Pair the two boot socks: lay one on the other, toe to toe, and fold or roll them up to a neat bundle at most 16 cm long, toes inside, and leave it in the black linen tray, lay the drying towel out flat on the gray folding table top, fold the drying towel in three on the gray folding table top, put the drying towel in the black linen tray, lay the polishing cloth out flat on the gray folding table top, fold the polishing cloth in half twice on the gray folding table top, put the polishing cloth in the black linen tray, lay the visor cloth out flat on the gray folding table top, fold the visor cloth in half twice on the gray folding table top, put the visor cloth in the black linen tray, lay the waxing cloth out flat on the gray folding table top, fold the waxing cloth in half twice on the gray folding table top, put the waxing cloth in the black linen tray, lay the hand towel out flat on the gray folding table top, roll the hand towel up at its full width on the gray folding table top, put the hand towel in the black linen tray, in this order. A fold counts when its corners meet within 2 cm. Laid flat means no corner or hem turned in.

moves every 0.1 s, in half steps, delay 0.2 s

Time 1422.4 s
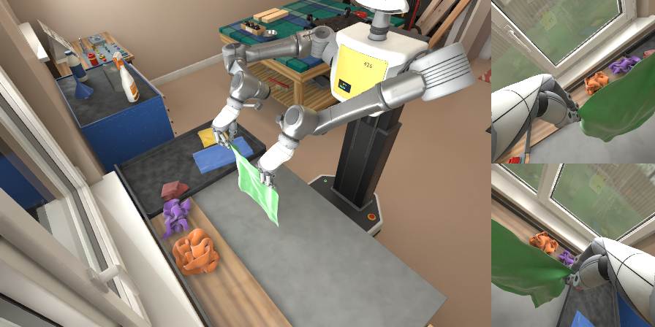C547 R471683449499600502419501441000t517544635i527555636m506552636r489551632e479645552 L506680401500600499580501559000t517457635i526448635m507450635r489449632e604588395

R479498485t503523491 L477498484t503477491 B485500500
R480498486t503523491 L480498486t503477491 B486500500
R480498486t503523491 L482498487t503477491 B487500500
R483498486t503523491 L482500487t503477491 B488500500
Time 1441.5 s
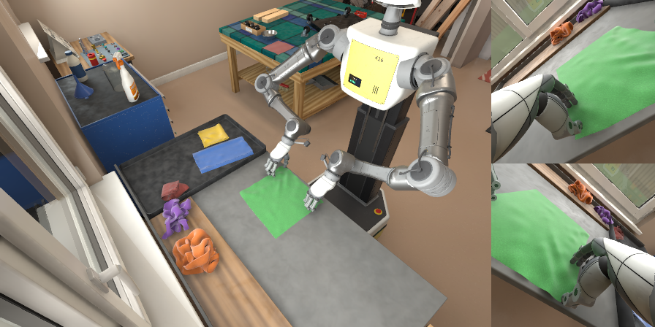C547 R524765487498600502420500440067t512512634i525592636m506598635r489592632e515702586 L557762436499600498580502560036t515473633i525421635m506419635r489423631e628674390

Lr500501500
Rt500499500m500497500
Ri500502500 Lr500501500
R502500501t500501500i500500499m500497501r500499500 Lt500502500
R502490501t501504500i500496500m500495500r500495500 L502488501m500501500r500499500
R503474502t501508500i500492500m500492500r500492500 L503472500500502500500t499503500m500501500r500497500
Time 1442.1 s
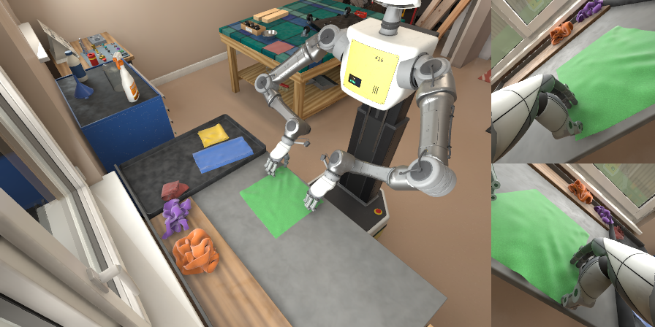C547 R524765487498600502420500441068t512508634i525592636m507593635r489594632e515702586 L557762436499600498580502560037t515474634i525422635m506420635r489425631e628673390

R502456504500494500500t502510500i500490500m500491500r500490500 L502454494500508500500m500501501r500495500
R500444507500486500500t502511500i500490500m500495500r500490500 L501444488500516500500e511446478
R498440510498480499500t501503500i500495500m500495500r500495500 L498440474500524500500i500499500
R496446517501474498500t500503500i500496500m500496500r500496500e468442529 L496442463500530500500
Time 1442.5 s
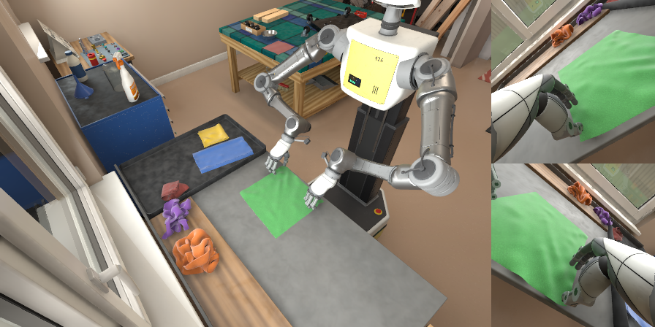C547 R524760488499600503421501439054t513515634i525585635m506585635r489586632e513701586 L557757435499600498581502558039t514476634i525422635m506421635r489423631e630670388

R497454522501472498500t500499500i500499500m500499500 L492448455500532500500
R497460522500472500500t501513498i500492499m500497499 L487454452500532500500
R497466518500472500500t500501500i500499500m500499500 L481462457500532500500
R499472516500470500500t500501500i500499500m500499500 L476468464500532500500
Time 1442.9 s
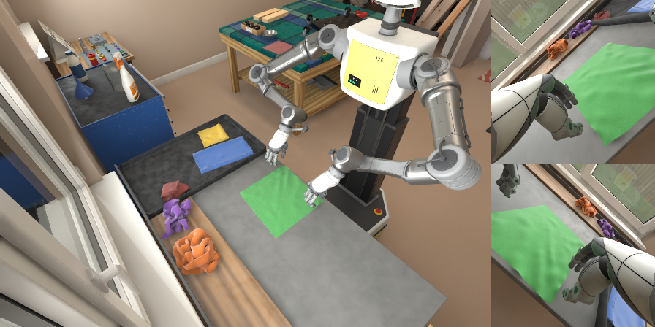C547 R523749491499600503432501426043t514520634i525579635m506580635r489580632e507690592 L556745428499600498591502540039t514477634i525421635m506421635r489421631e636655383

R500476514498470499500i500504501 L476474468502532501500e500452497
R498478513500472497500i500502500 L475476470502532501500
R499478512501472498500 L473476469500532500500
R499480512500472500500 L474476467500532500500
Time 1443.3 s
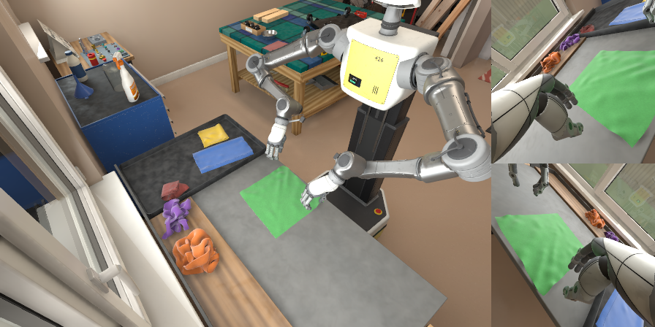C547 R522743494498600502450501414038t514523634i525577635m506579635r489579632e504680599 L551739420499600498598502518039t514477634i525421635m506421635r489421631e639644381

R498482510500472500500 L471478468500530500500
R499484509500472500500e486452510 L469480468500530500500
R500484507498472499500 L466484469502532501500
R499486509498472499500 L466486469502532501500
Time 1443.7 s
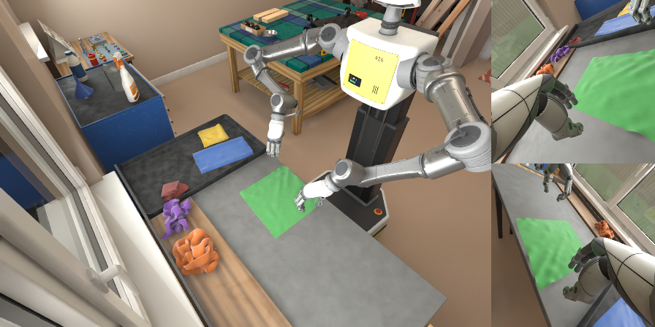C547 R521739496498600502469501405039t514523634i525578635m506579635r489579632e502671603 L546734413498600499600502494039t514477634i525421635m506421635r489421631e637634382

R501490508501472498500 L464488468500532500500
R501492508501474498500 L463490469500530500500
R501494506500478500500 L468494475500526500500
R500496503500484500500 L478496482500518500500
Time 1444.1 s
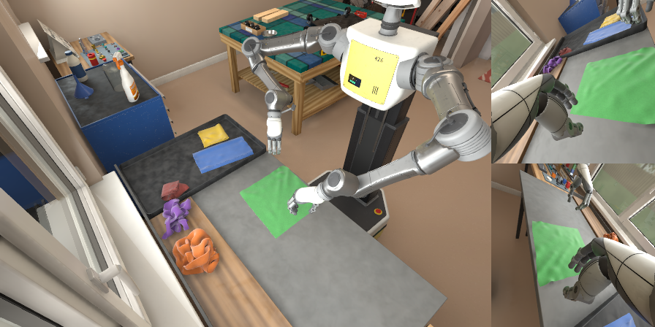C547 R521736498497600501489501401039t514523634i525579635m506579635r489579632e500662604 L538731406498600500596502470039t514477634i525421635m506421635r489421631e627626385

R500498503500490500500 L490496490497510500500
R502498501
L503498500500500500500
L502498501
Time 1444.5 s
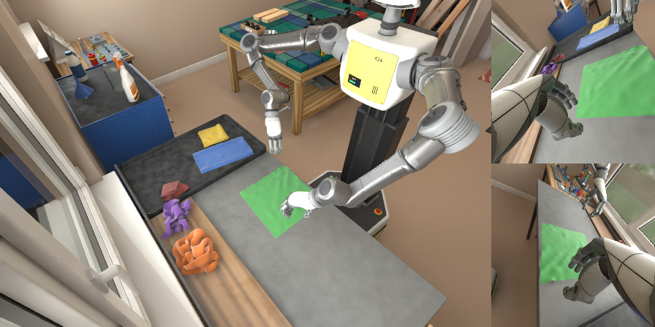C547 R521736499497600501502501400039t514523634i525579635m506579635r489579632e498657604 L533731402498600500590502457039t514477634i525421635m506421635r489421631e619623388

hold
hold
hold
hold
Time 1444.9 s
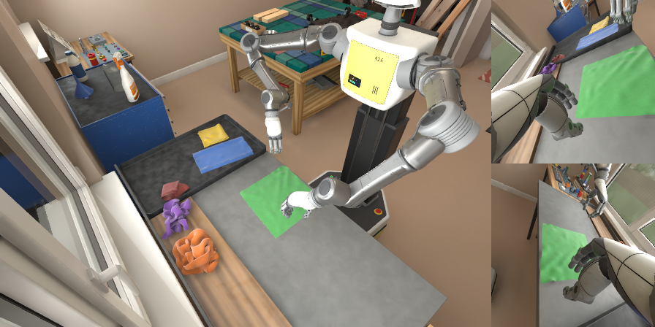C547 R521736499497600501502501400039t514523634i525579635m506579635r489579632e498657604 L533731402498600500590502457039t514477634i525421635m506421635r489421631e619623388

R504500501
hold
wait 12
R510502490500496500500 L488500506500504500500
R518506478500490500500 L472504515500510500500
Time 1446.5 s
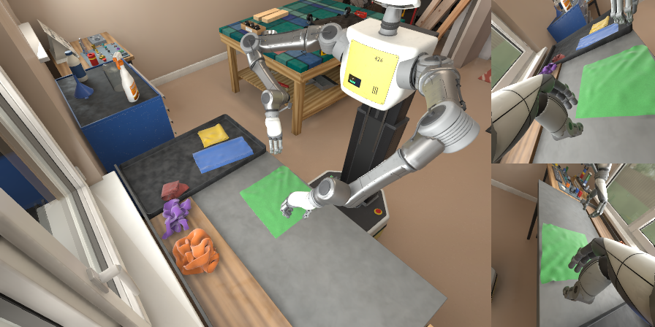C547 R521736499497600501502501400039t514523634i525579635m506579635r489579632e499657604 L533731402498600500590502457039t514477634i525421635m506421635r489421631e619623388

R526514467500484500500 L456512525500516500500
R532520459500478500500 L447516531500522500500
R533522453500476500500 L446520535500524500500
R535524454500476500500 L448520536499524502500
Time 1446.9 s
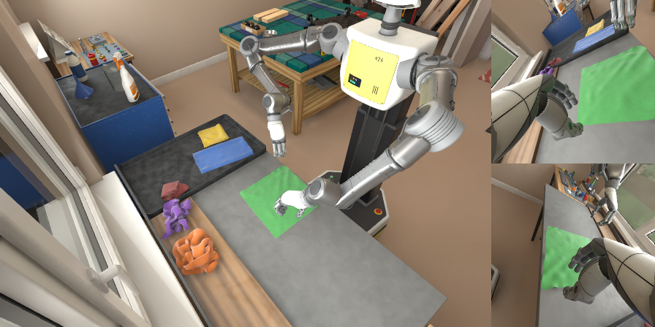C547 R525738493497600501511501401039t514523634i525579635m506579635r489579632e497659599 L525733405498600500586502449039t514477634i525421635m506421635r489421631e612625391

R534524455500478500500e488506430 L449524538499522502500e442550537
R533524457500478500500 L451524539499522502500e449562535
R533524457500476500500 L454528538500522500500
R534526455500476500500 L455528539500522500500e458576539
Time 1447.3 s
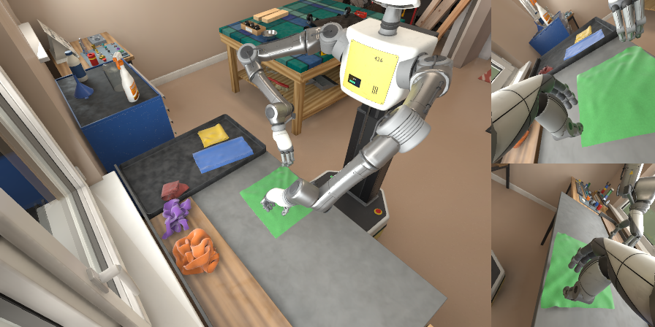C547 R531744484497600501528501404039t514523634i525579635m506579635r489579632e495662585 L514738413498600500576502435039t514477634i525421635m506421635r489421631e598632399

R535528456500480500500 L458532546499522502500e465586539
R535528456500482500500 L461534546499520502500e466588545
R537528455497482500500 L461538546500518500500e463594560
R536536459498484499500 L465546544500516500500
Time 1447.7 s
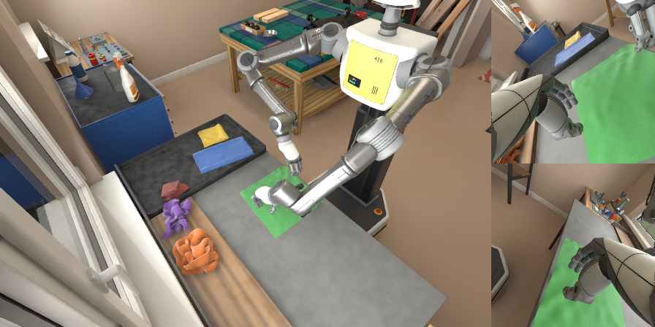C547 R538750474497600501543502410039t514523634i525579635m506579635r489579632e494663570 L503744422498600500564501423039t514477634i525421635m506421635r489421631e590646406

R525538468500486500500 L475550532500514500500
R514542480500488500500 L488554521499512502500
R507542493 L499548512
R504536501 L504536505e498584565
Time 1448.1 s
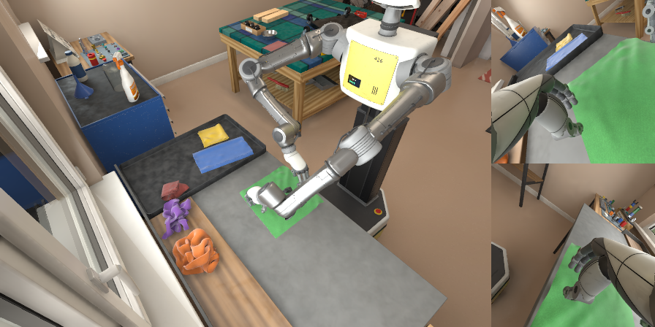C547 R544758466498600500554502416039t514523634i525579635m506579635r489579632e496666557 L496755429499600501555501416039t514477634i525421635m506421635r489421631e582664419

R505522503 L506518502
R503506502499500502500 L504500508
hold
L509498501500500500500
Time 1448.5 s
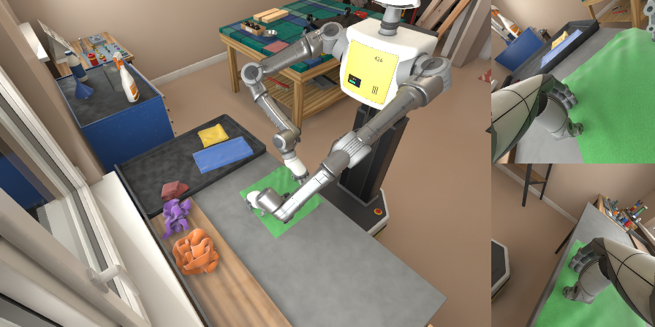C547 R545764466498600500555501416039t514523634i525578635m506579635r489579632e498671554 L496762429498600501553501415039t514477634i525421635m506422635r489421631e581680431

Li500500501
R502500501 Lm500498501
hold
hold
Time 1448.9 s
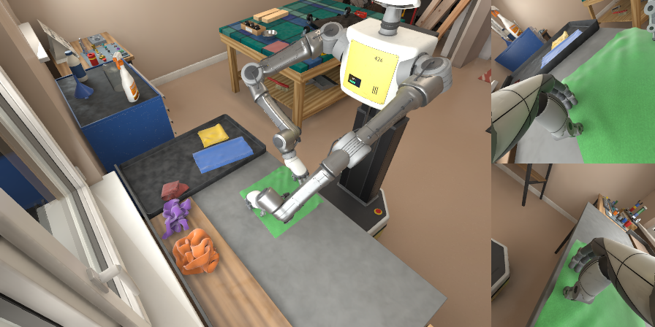C547 R545764466497600500555501416039t514523634i525578635m506579635r489579632e498671555 L495762429498600501553502415039t514477634i525421635m506422635r489421631e581681431

Lm500498500
R502502501
R502504501 L510500502
Ri500500501 L510502502
R502504501
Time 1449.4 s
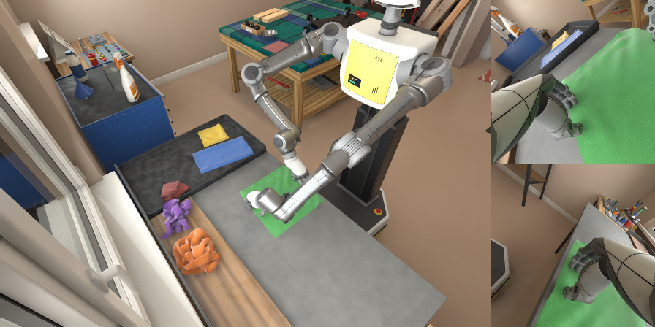C547 R545765466497600500555501416039t514523634i525578635m506579635r489579632e498671555 L496762429498600501553502415039t514477634i525422636m506421635r489421631e581681432

hold
R502506501
Ri501502500
Lm500500501
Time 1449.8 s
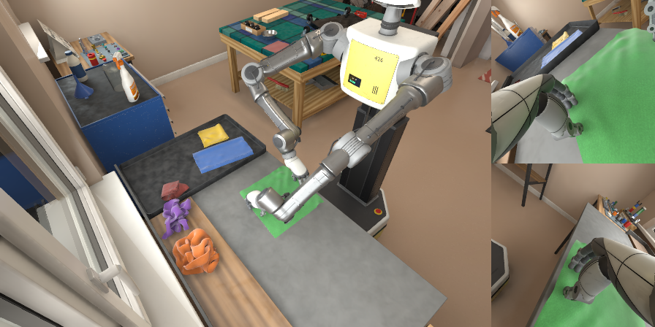C547 R545764466498600499555501416039t514523634i525577636m506579635r489579632e498671555 L496762429498600501553502415039t514477634i525422636m506420635r489421631e581681432

Li500499499
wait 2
R500506503500500500500i500502501 L510502502500500500500m500501500
R500506503498500499500i500503501 L512504501502500501500i500500501m500501500
R500506503498500499500 L512502501502500501500m500499500
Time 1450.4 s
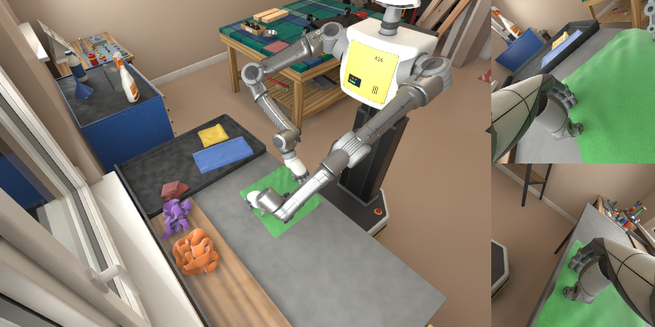C547 R545765466498600499555501416039t514523634i525578635m506579635r489579632e498671555 L496762430498600501553502415040t514477634i525421635m506421635r489421631e581681432

R502504501 Lm500499500
L510504502t500501501i500501500
R503506500t500498501
hold
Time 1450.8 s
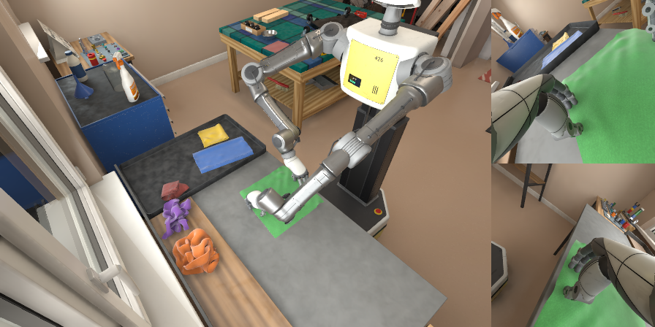C547 R544765466499600498555499416038t514524634i525579636m506579635r489579632e498671556 L496762429497600502553503415039t514477634i525421636m506421635r489421631e582681432

hold
R502506501 Lm500501500
Ri500501500 Lt500502501
hold
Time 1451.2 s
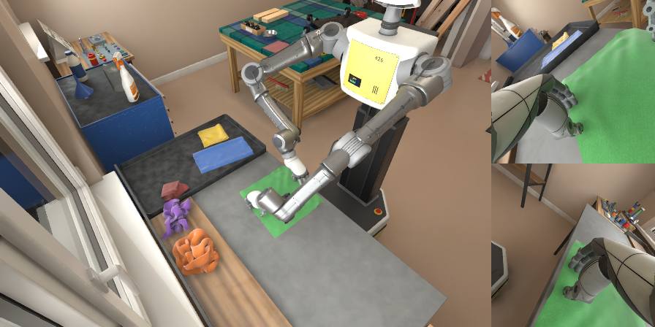C547 R545764466499600498555499416039t514523634i525579636m506579635r489579632e498671556 L496762429497600501553503415039t514476634i525421636m506421635r489421631e581681432

hold
R502506501502500501500 L509504504498500499500t500503500
Rt500498500i500501499 L510502502
R502504501t500497500i500500499 L510502502
Lm500499500
R502504501
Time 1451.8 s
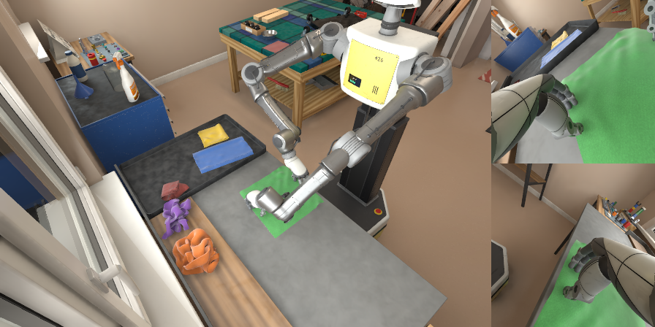C547 R545765466498600499555500416039t514523634i525579635m506579635r489579632e498671555 L496762429498600500553501415039t514477634i525422635m506422635r489421631e581681432

hold
Ri500499501
Rt499497501 Li501499500
hold
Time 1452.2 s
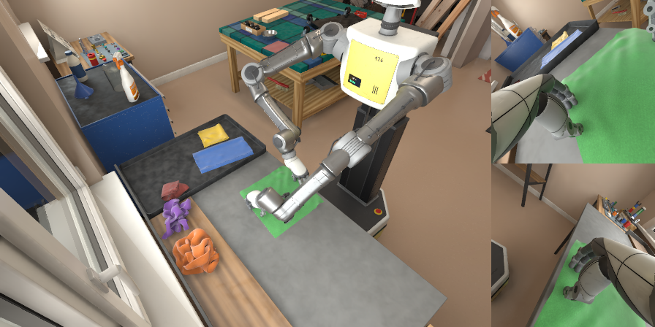C547 R545765466498600499555500416040t514523634i525579635m506579635r489579632e498671555 L496762429498600501553502415040t514478634i525422635m506422635r489421631e581680431

Lt500501500e506526512
L510502502
R500506503 Li500499500
R500506503498500499500t500498500 Lt500501500
L510504502
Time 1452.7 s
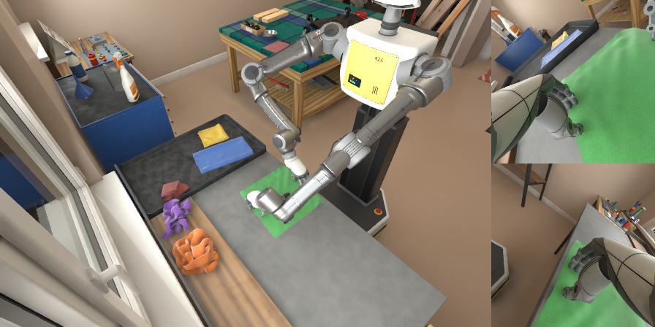C547 R545764466498600499555500416040t514522634i525579636m506579635r489579632e498671555 L496762429498600501553502415040t514478634i525421635m506421635r489421631e582683433

hold
Ri500500499
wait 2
Li499500501
Rt500498501i500500501 Lt500500501
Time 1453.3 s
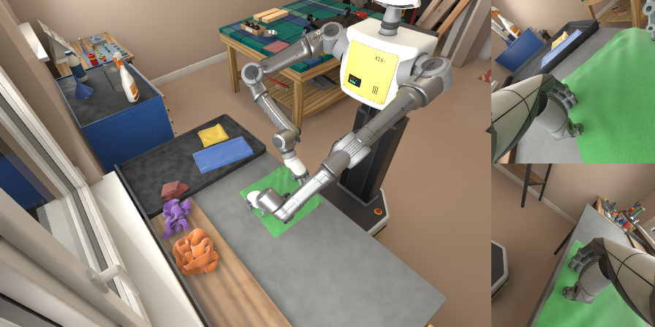C547 R544765466498600498555500416039t514523634i525579635m506579635r489579632e498671556 L496762429498600501553502415040t514478634i525421635m506421635r489421631e582683433

Lm500500501
Ri500501500r500499500 Li500501500r500501500
Rt500503500i500497500m500497500r500495500 L509504504t501497500i500505500m500504500r500504500
Rt501506500i500494500m500496500r500494500 Lt501494500i500507500m500506500r500505500
Ri500495500m500496500r500494500 Lr500505500
Rt501506500i500495500m500496500r500494500 L510502502t501493500i500507500m500506500r500505500
R503504500t501506500i500495500m500496501r500494500 Lt501494500i500507500m500506500r500505500
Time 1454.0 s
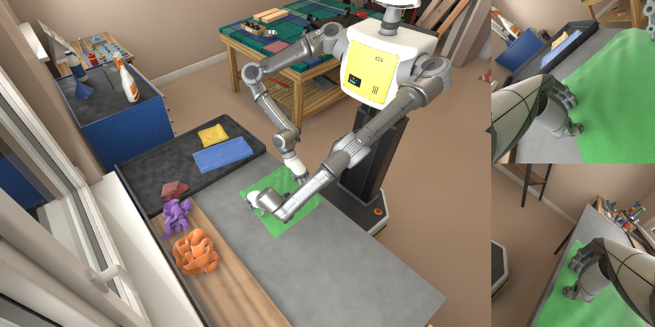C547 R544764466498600499555500416036t514524635i525576636m506576635r489575632e498671555 L496761430498600501553502415035t514476635i525424636m506424636r489424631e582683433

Rt501507499i500495500m500496500r500494500 L509504501t501494500i500507500m500506500r500505500
Rt501507500i500494500m500495500r500494500 Lt501494499i500507499m500506499r500505500
Rt501506500i500494500m500494500r500494500 Lt501493499i500508499m500506499r500505500
Rt501505500i500494500r500494500 Lt501494500m500505500r500505500
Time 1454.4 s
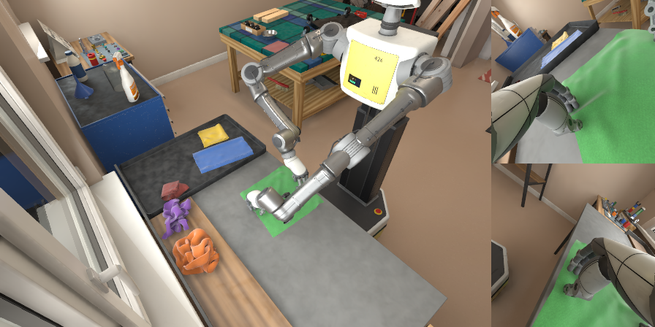C547 R544764466498600499555500416026t515528635i525570636m506572636r489568632e498671556 L496761430498600501553502415022t515470635i525432636m506432636r489430631e582684434

R503506500t501507500i500494500m500495500r500494500 L509502504i500505500m500504500r500505500
Rt501507500i500494500m500494500r500494500 Lt501495500i500505500m500505500r500505500
Rt501505500i500494500m500494500r500494499 Lt501494500i500505500m500505500r500506500
Rt500501499i500494499m500494499r500494499 Lt501493500i500505500m500505500r500506500
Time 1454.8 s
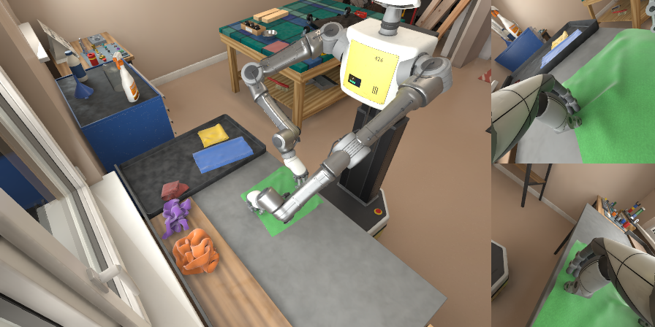C547 R544764466498600499555500416015t516533635i525563636m506565636r489560632e498671556 L496761429498600500553501415009t516464635i525440635m506438635r489436632e582684433

R504504501i500494499m500494499r500495500 Lt501494499i500505499m500505500r500506500
Ri500494499m500495500 Lt501493499i500505499m500505500r500506500
R503504500m500496501 Lt500497499m500505500r500505500
R502504501m500495500 Lt501493498i499503499m500501499
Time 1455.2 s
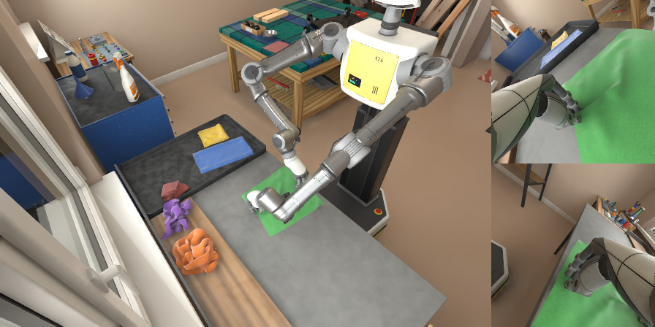C547 R544764466498600499555500416004t516536634i525555635m506558635r489553631e498671556 L496761429498600500553501415000t517460635i525445636m506444635r489443632e582684433

Rt500504500i499500500m500500499 Lt501488496i498506498m500502498
R502506501t501509498i499498499m500499499 Lt502485496i498507498m500503498
Rt501512497i499496499m500499499 Lt502486496
Rt501510497 Lt502486496
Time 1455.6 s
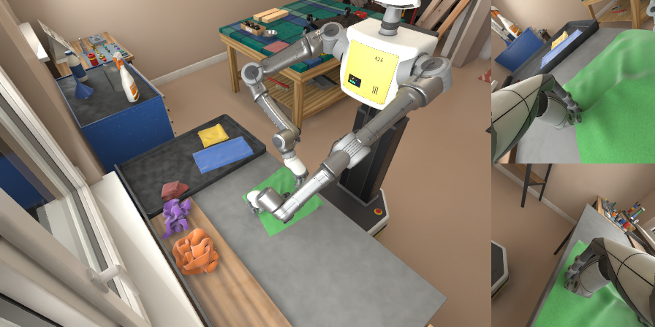C547 R544764466498600498555499416000t516536634i525551635m506553635r489552632e498671556 L496761429498600500553501415000t517459635i525446636m507445636r489448632e582684433

Rt500508498 Lt502486496
Rt500507498i499496498m500499499 Lt502486496
Rt500509497i498495498m500498499 Lt502484495i497508497
Rt501515494i497491496m500496498 Lt503478491i496512495m499506496
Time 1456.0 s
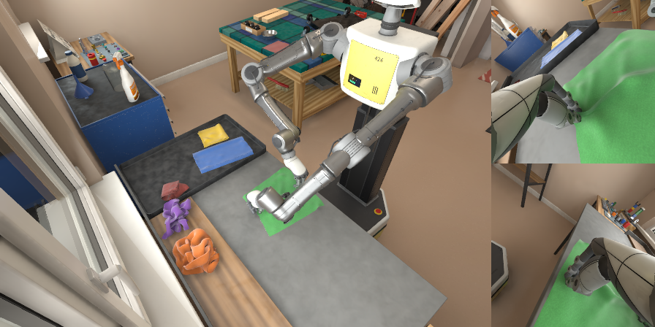C547 R544765466499600498555499416000t517542633i525551635m506552634r489552632e498672556 L496761429498600500553501415000t517459635i526446636m507445636r489448632e582684433

Rt501516494i497491496 Lt503477491i496513495m499507496
Rt501515494 Lt503477491
Rt501515494 Lt503477491
Rt501515494 Lt503477491
Rt501515494 Lt503477491
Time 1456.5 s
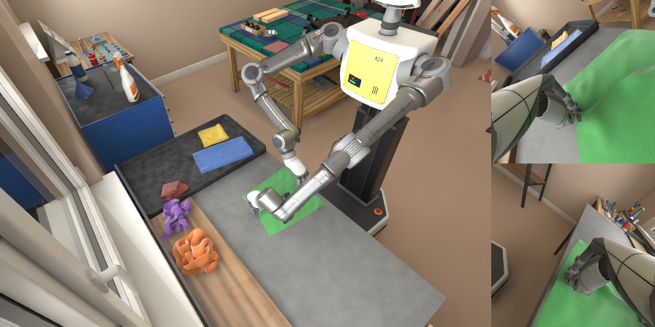C547 R545765466499600498555499416000t518543633i524551634m507551634r489552632e498672556 L496761429498600501553501415000t517458635i524445636m507445635r489448632e582684433

R503502500t501515494 Lt503477491
R502498501t501515494i498491496 Lt503477491
R502492501t501515494 Lt503477491
R503486500t501515495 Lt503477491
R501484498t501515494 Lt503477491
Rt501514494 Lt503477491
Rt501515494i496490496m499496498 Lt503477491
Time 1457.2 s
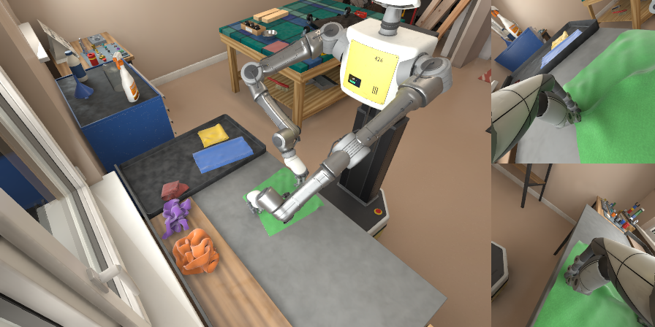C547 R545763466499600498555499416000t518544633i525551634m507551634r489552632e497671556 L496761429498600501553501415000t517458635i524445636m507445635r489448632e582684433

Rt501515494i497493496m499497498r500504500 Lt503477491
Rt501514494 Lt503477491
Rt501514495i498494497m500498499 Lt503477491
R503498500t499505498i499501499m500506501r500508501 Lt503477491
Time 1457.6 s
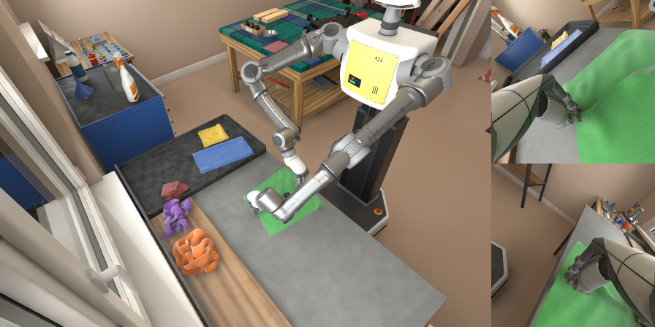C547 R544762466499600498555499416000t518545632i525552635m506551634r489553632e497670556 L496761429498600501553502415000t517458635i524445636m507445635r489448632e582684433

R504496498t497487501i501516501m500516502r500519501 Lt503477491
R505492496t495474502i502524501m501527502r500522500 Lt503477491
R503492495t496474502i501524501m500520500 Lt503477491
R505492493502500501500i499517500m500515500r500510499 Lt503477491
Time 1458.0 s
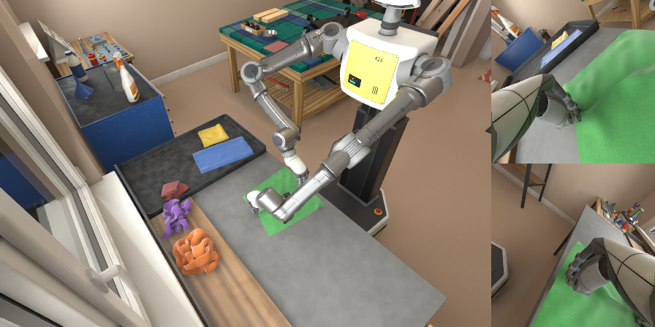C547 R545762466499600498555499416004t517541633i525561635m506562635r489567633e497670556 L496761429498600501553501415000t517458635i524445636m507445635r489448632e582684433

R505492493r500507499 Lt503477491
R506492492m500504500 Lt503477491
R503492492500498503500m500502500 Lt503477491
R502494494 Lt503477491
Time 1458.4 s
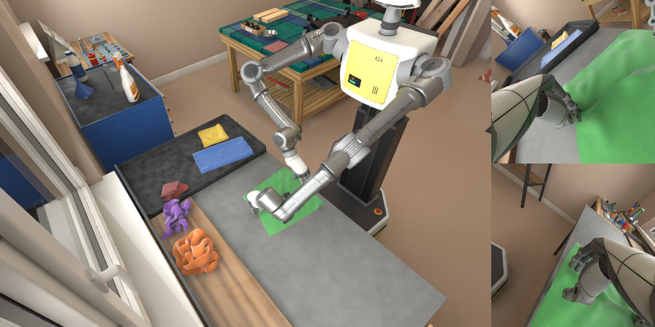C547 R545760464498600499555500416046t513519634i525582636m507581636r489582631e497669554 L496761429498600501553502415000t517458635i524445636m507445635r489448632e582684433

R502496497 Lt503477491
R503498500 Lt503477491
R503498500 Lt503477491
Lt503477491
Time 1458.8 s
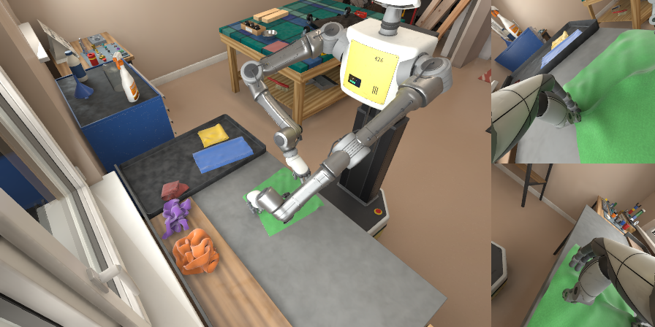C547 R545759463497600499556501417048t513519634i525583636m507583636r489584631e497668553 L496761429498600501553502415000t517458635i524445636m507445635r489448632e582684433

Lt503477491
Lt503477491
Lt503477491
Lt503477491
Lt503477491
R502500501 Lt503477491
R503510502500502500500 Lt503477491
R504518501498504499500 Lt503477491
R504522501498504499500 Lt503477491
R503522500 Lt503477491
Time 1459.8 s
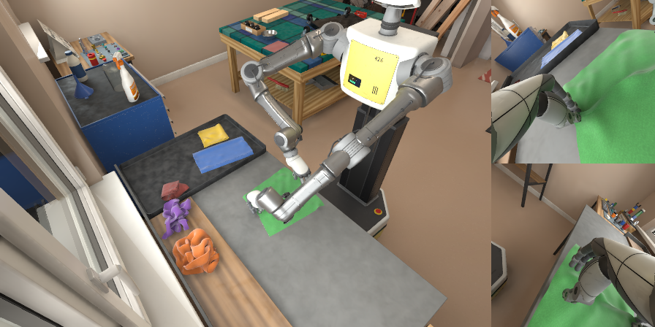C547 R546760463497600499555501417048t513519634i525583636m507583636r489584631e497669553 L496761429498600501553502415000t517458635i524445636m507445635r489448632e582684433

R503514500500502500500 Lt503477491
Lt503477491
Lt503477491
R502500501 Lt503477491
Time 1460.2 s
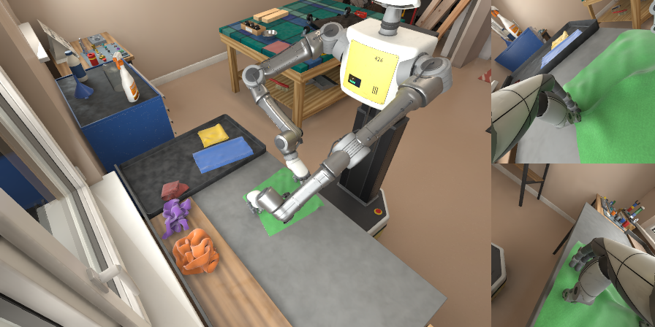C547 R546764463498600499553500415048t513519634i525583635m507583635r489584631e499674554 L496761429498600501553501415000t517458635i524445636m507445635r489448632e582684433

Lt503477491
Lt503477491
R502502501 Lt503477491
R502504501 Lt503477491
R502506501 Lt503477491
Lt503477491
R502506501t500501500 Lt503477491
Ri501500500 Lt503477491
R502508501 Lt503477491
Lt503477491
Lt503477491
Rm500501500 Lt503477491
Rt500502500 Lt503477491
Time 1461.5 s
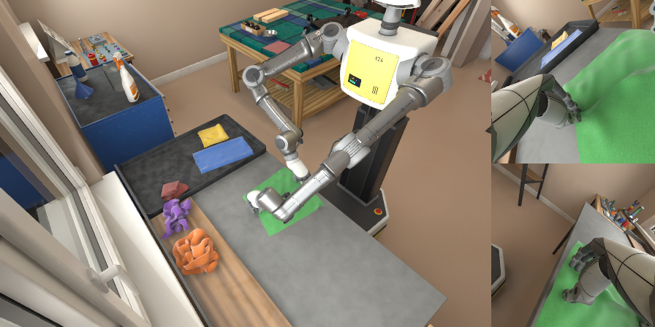C547 R546765463498600499553500415048t513518634i525582635m507583635r489584631e499674554 L496761429498600500553502415000t517458635i524445636m507445635r489448632e582684433

Lt503477491
Rm499501500 Lt503477491
R502506501t501504500i500497500m500497500r500497500 Lt503477491
Rt501505500i500495500m500495500r500495500 Lt503477491
Lt503477491
Rt501505500i500495500m500495500r500495500 Lt503477491
Ri500495500m500495500r500495500 Lt503477491
Rt501504500 Lt503477491
Rt501505500i500495500m500495500r500496500 Lt503477491
